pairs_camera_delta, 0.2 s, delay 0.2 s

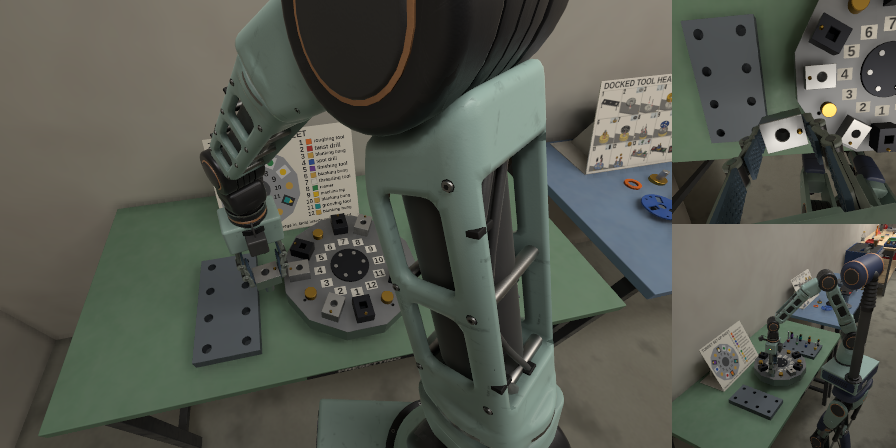R -146 101 645, -1 66 76, 93 -28 25, 52. Base. Camera 723, 0 -65 -76

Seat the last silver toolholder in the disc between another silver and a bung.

position x=+101 y=-54 z=+40 rotation rx=+0.2 ry=-4.5 rz=-5.5 grip=-12 | base forward=+0 left=+0 turn_left=+0.0
